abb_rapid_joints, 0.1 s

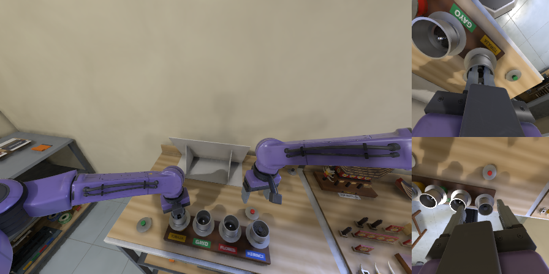R joints 165 41 18 129 -33 -70 63, 391 -242 245, 0 0 -100, 0 -100 0, 74. L joints 104 25 68 107 -58 -84 -68, 434 41 136, 0 0 -100, -17 98 0, 14. Torso joints 760. Base. Camera 136 -15 713, 80 -14 -58, -18 -98 0
T_ROB_R: MoveAbsJ [164.7,40.8,18.0,128.8,-32.8,-70.3,62.7], vmax, fine, tool0;
T_ROB_R: g_MoveTo 73.7;
T_ROB_L: MoveAbsJ [104.0,25.4,67.5,106.9,-57.9,-83.9,-68.2], vmax, fine, tool0;
T_ROB_L: g_MoveTo 14.5;
Set_torso [759.9];
Set_base [0.0,0.0,0.0];

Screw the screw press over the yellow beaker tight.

T_ROB_R: MoveAbsJ [164.7,40.8,18.1,128.8,-32.7,-70.4,62.7], vmax, fine, tool0;
T_ROB_L: MoveAbsJ [104.9,25.0,66.5,106.9,-57.5,-83.0,-61.1], vmax, fine, tool0;
T_ROB_L: g_MoveTo 6.5;
